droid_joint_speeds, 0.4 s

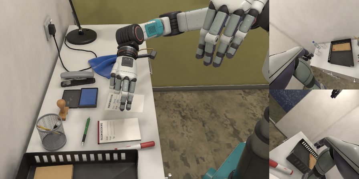R joints -3 63 18 114 95 -47 -41, 507 -346 181, 45 17 -87, 62 65 45, 93, tips 15 -9 122, 24 102 120, 6 104 123, -9 32 78, -18 32 70. L joints 115 3 -59 83 65 -115 69, 513 -90 482, 0 0 -100, -100 0 0, 93, tips 15 10 122, 21 -103 119, 4 -105 123, -13 -106 119, -28 -102 98. Torso joints 309. Camera 932 90 724, -57 -53 -63, -68 73 0

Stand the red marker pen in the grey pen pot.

[0.03, 0.06, -0.10, 0.03, -0.05, -0.01, 0.05, 0.03, -0.001, 0.004, 0.001, 0.000, -0.005, 0.001, 0.000, 0.000, 0.000, 0.000, 0.000, 0.000, 0.000, 0.000, 0.000, 0.00, 0.00, 0.00, 0.00, 0.00, 0.00, 0.00, 0.00, 0.000, 0.000, 0.000, 0.000, 0.000, 0.000, 0.000, 0.000, 0.000, 0.000, 0.000, 0.000, 0.000, 0.000, 0.000, 0.000]
